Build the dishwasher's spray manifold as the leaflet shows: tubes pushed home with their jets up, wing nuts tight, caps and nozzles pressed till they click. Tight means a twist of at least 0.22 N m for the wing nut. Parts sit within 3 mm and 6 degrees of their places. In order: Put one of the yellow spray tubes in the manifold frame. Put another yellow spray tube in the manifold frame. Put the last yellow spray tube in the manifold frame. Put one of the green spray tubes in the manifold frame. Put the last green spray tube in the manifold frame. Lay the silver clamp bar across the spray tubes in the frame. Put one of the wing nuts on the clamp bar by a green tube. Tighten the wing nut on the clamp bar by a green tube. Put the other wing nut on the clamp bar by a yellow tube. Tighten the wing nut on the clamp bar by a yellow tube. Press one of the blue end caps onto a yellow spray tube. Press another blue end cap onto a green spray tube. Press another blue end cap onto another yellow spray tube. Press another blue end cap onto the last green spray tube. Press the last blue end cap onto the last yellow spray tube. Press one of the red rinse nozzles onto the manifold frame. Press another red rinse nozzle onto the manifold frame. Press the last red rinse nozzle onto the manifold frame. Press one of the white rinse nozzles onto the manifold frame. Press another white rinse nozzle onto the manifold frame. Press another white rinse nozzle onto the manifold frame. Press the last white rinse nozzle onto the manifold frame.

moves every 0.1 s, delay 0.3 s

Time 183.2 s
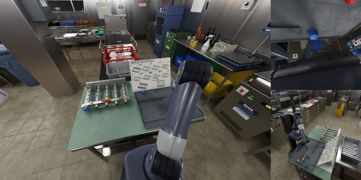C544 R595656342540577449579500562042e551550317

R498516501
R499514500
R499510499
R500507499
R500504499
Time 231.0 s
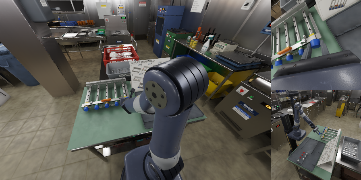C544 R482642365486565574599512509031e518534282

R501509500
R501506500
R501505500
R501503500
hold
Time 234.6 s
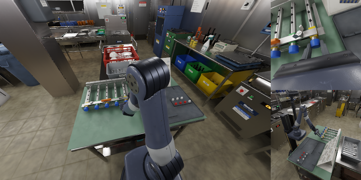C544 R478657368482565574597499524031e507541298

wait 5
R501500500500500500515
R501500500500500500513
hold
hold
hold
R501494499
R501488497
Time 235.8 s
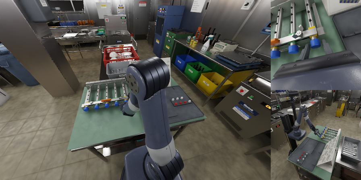C544 R479657368482565574597499524046e507541298

R502483495
R502479495
R502480496
R501485498
R501492499
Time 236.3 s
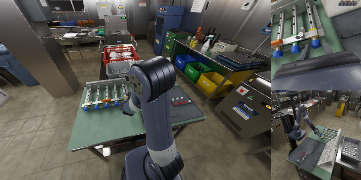C544 R479653367482564574597499524044e510538294

R501496500
hold
hold
hold
R500496500e500496500
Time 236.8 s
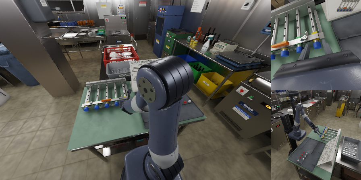C544 R479646366482565574597499524044e515535287

R500488500e500489500
R501480500e501482499
R501475500e502478497
R501475499e502478496
R501477499e501479498
R501480500e499479501
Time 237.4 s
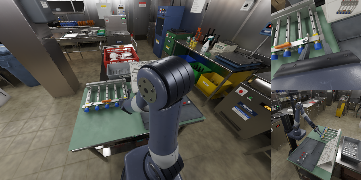C544 R479646366482564574597499524044e515534287

R501486500e496482507
hold
R500499500
hold
hold
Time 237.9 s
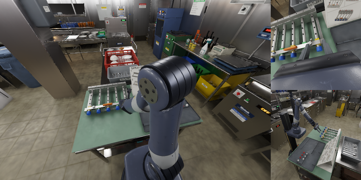C544 R479645366482565574597499524044e515534287

hold
B500502500
B501509500
B501521500
B502535500
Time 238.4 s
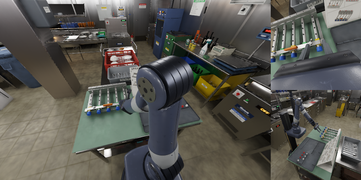C544 R479646366482565574597499524044e515535287

B502547500
B503555499
B503559499
B503561500
B503559500
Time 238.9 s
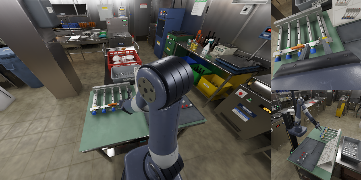C544 R479646366482564574597500524044e511536287

B503555500
B503547499
B502535499
B501523500
hold
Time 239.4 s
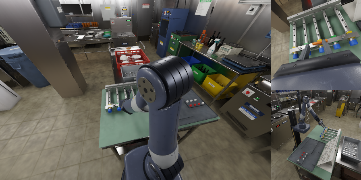C544 R479646366482565574597499524044e515535287

hold
hold
hold
hold
hold
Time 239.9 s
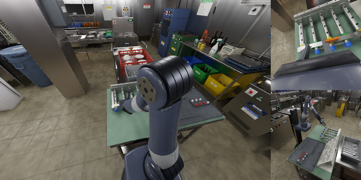C544 R480646366482565574597499524044e515535287

hold
R512501501499500495484
R526503502498500489500
R541504504498500483500
R553505506497500477500
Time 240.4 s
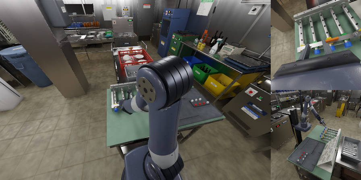C544 R480646366483565574597498524044e515535287

R561507506495500474500
R566508506494500472500
R570508505492500471500
R569507504489500473500
R570507504487501474500
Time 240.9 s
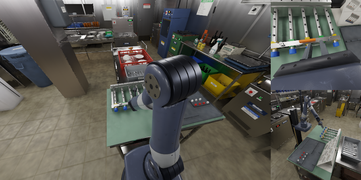C544 R505649369509571570589463526028e519535288

R570506504485501476500
R569507504482501478500
R568507504480501480500
R566506503479501483500
R565506502478501487500
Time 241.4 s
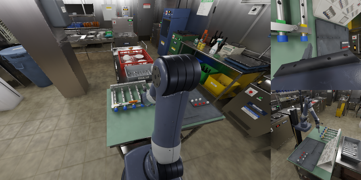C544 R542653372543573554564433539028e524537297

R565506502477501490500
R567506503477500493500
R564506503478499497500
R564506503478498499500
R563506504479496502500
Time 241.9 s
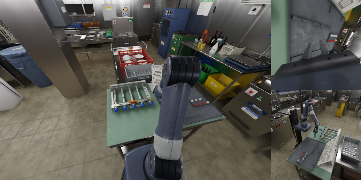C544 R574657374561575526548439563028e534544311

R562507504481494504500
R562507504483492506500
R560507504485491508500
R558507505487490510500
R552507505489491510500
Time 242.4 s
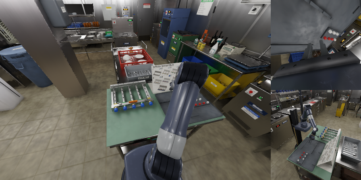C544 R611661377559581498542471586028e552554321

R542507504491492508500
R530509502494494506500
R517509500497497503500
R506510499
R501508500
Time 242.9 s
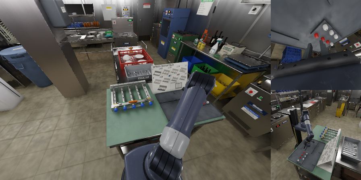C544 R638665380546588487530498595028e570569327

R500506500
R499504499
R499504499
hold
hold
